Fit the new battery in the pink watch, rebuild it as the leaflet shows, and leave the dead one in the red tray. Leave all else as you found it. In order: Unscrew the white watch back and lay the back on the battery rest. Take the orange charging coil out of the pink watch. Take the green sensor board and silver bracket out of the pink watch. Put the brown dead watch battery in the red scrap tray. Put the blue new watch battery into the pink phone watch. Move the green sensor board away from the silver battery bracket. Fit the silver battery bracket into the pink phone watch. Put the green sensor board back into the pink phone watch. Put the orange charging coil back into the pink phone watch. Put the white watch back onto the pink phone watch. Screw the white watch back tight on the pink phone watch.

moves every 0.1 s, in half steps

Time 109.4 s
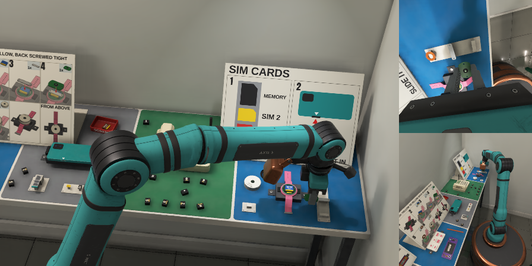C545 R589823510500600500490500400025

R550522452
R538526461
R520526476
R509526488
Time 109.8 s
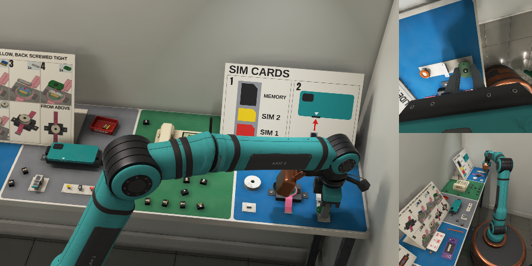C545 R597828503500600500490500401025

R501520496
hold
R498502500
hold
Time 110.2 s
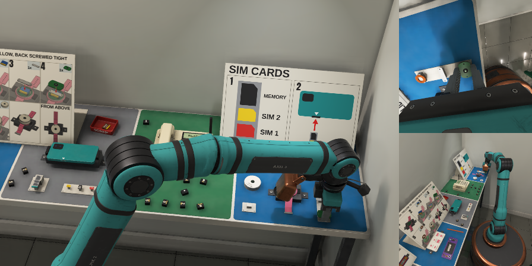C545 R597831502500600500490500401025

hold
hold
R498498500
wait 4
R498496500500500500515
R498496500500500500509
hold
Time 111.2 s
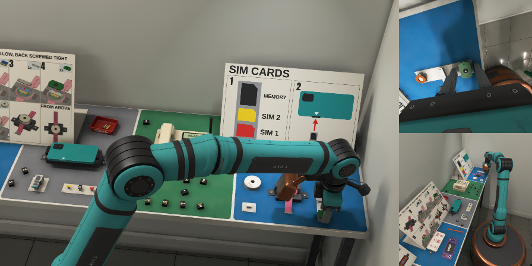C545 R597831502500600500490500401034

hold
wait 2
R498492500
R498486502
R499478506
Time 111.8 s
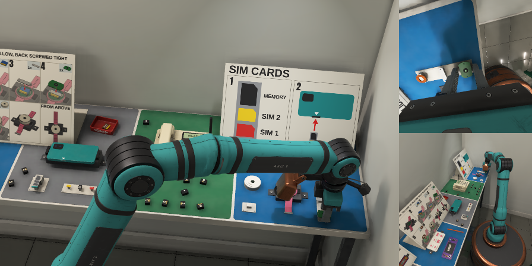C545 R597830502500600500490500401034

R499474512500500500497
R500478527
R501482539500500500497
R501490548
